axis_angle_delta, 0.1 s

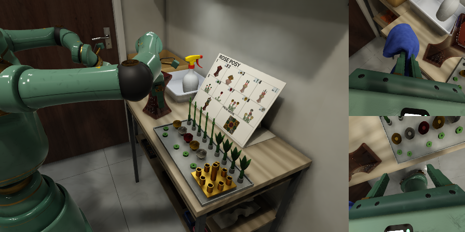R 545 -217 986, 11 -4 -99, -35 -94 0, 94. L 509 88 986, 66 23 -71, 32 -95 0, 11. Base. Camera 102 -850 1393, 54 65 -53, 77 -64 1

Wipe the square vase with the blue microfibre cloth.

right position: 2.4 4.2 3.2; rotation: -0.10 -0.45 0.89 9.6
left position: 0.6 -4.9 -0.3; rotation: 0.20 -0.82 -0.54 10.3; gripper: 0.7
base: 0.0 0.0 0.0
